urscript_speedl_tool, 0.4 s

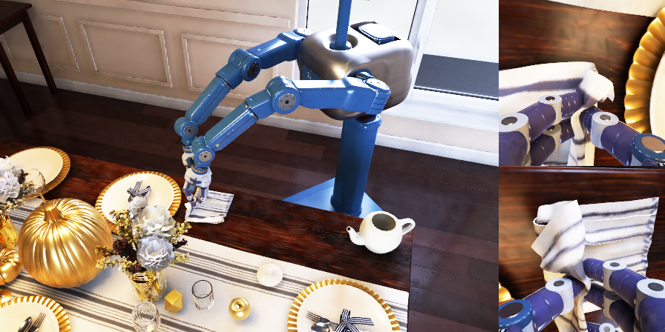R -208 1146 1134, 16 95 -27, 95 -23 -23, 0, tips 0 -5 147, 12 8 148, -12 8 148. L -229 1144 1051, -24 97 -8, -94 -21 27, 0, tips 0 6 147, 12 -7 148, -12 -7 148. Camera 1220, -1 68 73, 100 2 0

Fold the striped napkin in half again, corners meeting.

speedl(in_tool([0.016, 0.018, 0.077, -0.12, -0.03, 0.00]), a=5) # right
rq_move(255) # right
set_thumb([0.000, 0.000, 0.000]) # right
set_index([0.000, 0.000, 0.000]) # right
set_middle([0.000, 0.000, 0.000]) # right
speedl(in_tool([-0.007, -0.046, 0.063, 0.23, 0.01, 0.02]), a=5) # left
rq_move(255) # left
set_thumb([0.000, 0.000, 0.000]) # left
set_index([0.000, 0.000, 0.000]) # left
set_middle([0.000, 0.000, 0.000]) # left
